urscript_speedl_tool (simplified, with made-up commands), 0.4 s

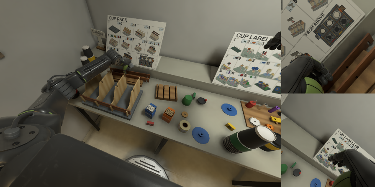R 382 170 266, 0 100 0, 34 0 94, 96, tips 15 -12 123, 21 106 124, 4 106 125, -13 107 122, -28 104 102. L -101 521 615, -8 99 12, -46 7 -89, 21, tips 15 -29 124, 21 -65 126, 4 -65 125, -13 -65 121, -28 -67 109. Base. Head 20 52. Camera 603, 0 79 61, 100 0 0

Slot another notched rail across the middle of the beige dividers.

right: speedl(in_tool([0.000, 0.000, 0.000, 0.00, 0.00, 0.00]), a=5)
right: rq_move(0)
right: set_thumb([0.000, 0.000, 0.000])
right: set_index([0.000, 0.000, 0.000])
right: set_middle([0.000, 0.000, 0.000])
right: set_ring([0.000, 0.000, 0.000])
right: set_little([0.000, 0.000, 0.000])
left: speedl(in_tool([0.003, 0.000, 0.022, 0.00, 0.00, 0.00]), a=5)
left: rq_move(198)
left: set_thumb([0.000, 0.000, 0.000])
left: set_index([0.000, 0.000, 0.000])
left: set_middle([0.000, 0.000, 0.000])
left: set_ring([0.000, 0.000, 0.000])
left: set_little([0.000, 0.000, 0.000])
set_base([0.000, 0.000, 0.000])
set_head([0.00, 0.00])
